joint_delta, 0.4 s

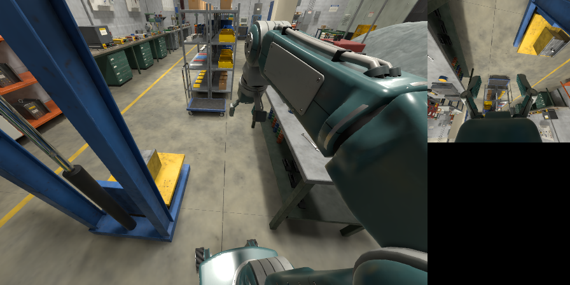R joints 1 -12 96 1 76 0, 402 1 397, 34 0 -94, 0 100 0, 60. Base. Head -8 42. Camera 24 146 629, 74 -11 -67, -14 -99 0

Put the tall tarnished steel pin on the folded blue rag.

R499500500499500501500 B533515446
